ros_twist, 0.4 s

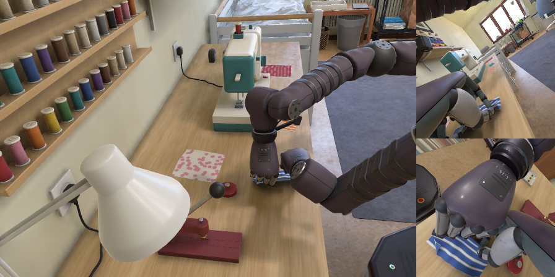R 694 84 34, 6 -42 -91, -13 90 -43, 0, tips 16 34 139, 15 49 140, 7 37 66, -9 36 58, -23 36 52. L 610 72 32, 6 -42 -91, -13 90 -42, 0, tips 16 -35 139, 15 -49 139, 7 -38 65, -10 -36 58, -23 -35 52. Camera 677 841 674, 20 -81 -55, -98 -19 -8

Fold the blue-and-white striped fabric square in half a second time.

right_twist: {linear: {x: -0.005, y: 0.026, z: -0.026}, angular: {x: 0.00, y: 0.00, z: 0.00}}
right_gripper: {position: 0.000}
right_thumb: {thumb_x: 0.000, thumb_y: 0.000, thumb_z: 0.000}
right_index: {index_x: 0.000, index_y: 0.000, index_z: 0.000}
right_middle: {middle_x: 0.000, middle_y: 0.000, middle_z: 0.000}
right_ring: {ring_x: 0.000, ring_y: 0.000, ring_z: 0.000}
right_little: {little_x: 0.000, little_y: 0.000, little_z: 0.000}
left_twist: {linear: {x: -0.006, y: 0.026, z: -0.024}, angular: {x: 0.00, y: 0.00, z: 0.00}}
left_gripper: {position: 0.000}
left_thumb: {thumb_x: 0.000, thumb_y: 0.000, thumb_z: 0.000}
left_index: {index_x: 0.000, index_y: 0.000, index_z: 0.000}
left_middle: {middle_x: 0.000, middle_y: 0.000, middle_z: 0.000}
left_ring: {ring_x: 0.000, ring_y: 0.000, ring_z: 0.000}
left_little: {little_x: 0.000, little_y: 0.000, little_z: 0.000}
